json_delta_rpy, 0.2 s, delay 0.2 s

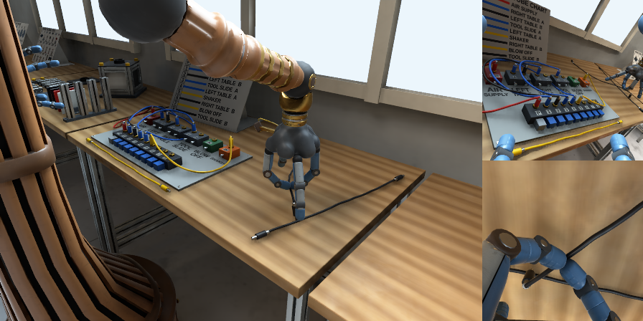R 404 -546 50, 0 0 -100, 76 -65 0, 0, tips 0 -8 164, 132 0 169, 0 9 164, -121 0 174. L 122 296 245, 84 -55 1, -19 -26 95, 195, tips 0 110 179, 110 0 179, 0 -109 179, -109 0 179. Camera -220 -1006 505, 63 64 -44, 72 -70 0

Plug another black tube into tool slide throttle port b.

{"right": {"position": {"x": -2.0, "y": 10.4, "z": -8.5}, "rotation": {"roll": 0.1, "pitch": 0.0, "yaw": -0.3}}}
